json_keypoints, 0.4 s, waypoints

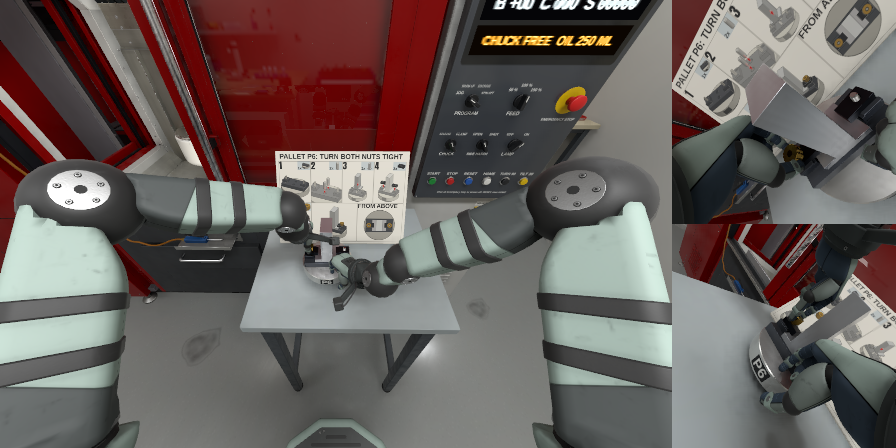R 477 -1 951, 12 18 -98, 87 45 19, 22, tips 13 15 105, 13 63 105, 5 36 62, -9 34 55. L 551 80 997, -1 2 -100, -100 -4 1, 9, tips 15 -24 104, 13 -54 105, 5 -38 53, -8 -36 47. Base. Head 0 43. Camera 133 0 1480, 73 0 -69, 0 -100 0
{"right": {"points": [462.4, -22.1, 1067.7, 458.6, -10.3, 946.5, 495.4, 8.6, 954.5], "thumb": [13.0, 15.1, 104.9], "index": [13.0, 63.4, 105.3], "middle": [5.3, 36.4, 62.1], "ring": [-8.8, 33.7, 55.4]}, "left": {"points": [552.1, 78.3, 1117.2, 536.5, 79.5, 997.4, 565.4, 80.7, 997.1], "thumb": [15.1, -24.4, 104.2], "index": [12.6, -53.9, 105.2], "middle": [5.3, -38.1, 52.6], "ring": [-8.2, -35.8, 47.3]}, "base": [0.0, 0.0, 0.000], "head": [0.001, 0.758]}

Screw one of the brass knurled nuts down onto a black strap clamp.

{"right": {"points": [463.2, -21.7, 1052.8, 455.7, -12.6, 931.8, 490.3, 5.5, 937.4], "thumb": [12.9, 15.2, 104.9], "index": [13.1, 57.4, 105.3], "middle": [5.2, 36.4, 62.2], "ring": [-8.8, 33.7, 55.5]}, "left": {"points": [553.6, 78.6, 1116.6, 542.1, 79.8, 996.7, 562.1, 80.5, 996.5], "thumb": [13.8, -48.7, 94.1], "index": [17.6, -28.9, 93.2], "middle": [5.3, -38.1, 52.5], "ring": [-8.2, -35.4, 47.6]}, "base": [0.1, 0.2, 0.000], "head": [-0.001, 0.757]}
